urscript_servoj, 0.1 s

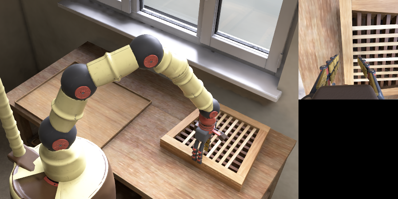R joints 36 26 36 84 0 33 -124, 503 -338 89, 0 0 -100, 100 -3 0, 67. Torso joints 256. Base. Camera -485 -761 1388, 59 43 -68, 58 -81 0
servoj([0.6240, 0.4596, 0.6344, 1.4712, 0.0061, 0.5757, -2.1725])
rq_move(125)
set_torso([0.256])
set_base([0.000, 0.000, 0.0000])

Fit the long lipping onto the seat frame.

servoj([0.6170, 0.4042, 0.6233, 1.5044, 0.0061, 0.6080, -2.1655])
rq_move(57)
set_base([0.000, 0.000, -0.0002])
